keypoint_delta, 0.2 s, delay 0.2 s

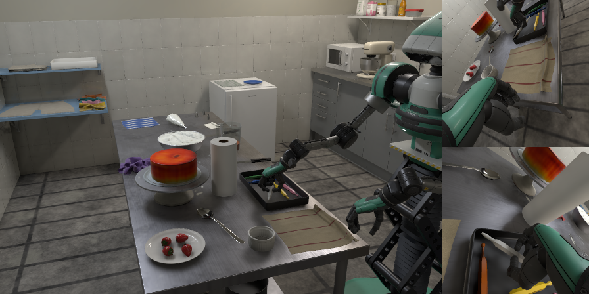R 195 719 1432, 0 100 0, -97 0 24, 3, tips 18 33 106, 19 58 107, 6 44 65, -10 41 58, -22 41 52. L 440 656 1047, 0 100 0, 81 0 -58, 30, tips 15 -24 124, 21 -69 125, 4 -69 125, -13 -70 122, -27 -72 109. Base. Camera 1594, 0 34 94, 100 1 0

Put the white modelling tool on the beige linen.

R501486499497500501505500498t501502498i501496498m500500500r499500501l500500500 L500500500497500503504500498t500500500i500500500m500499500r500499500l500500500 B500500500
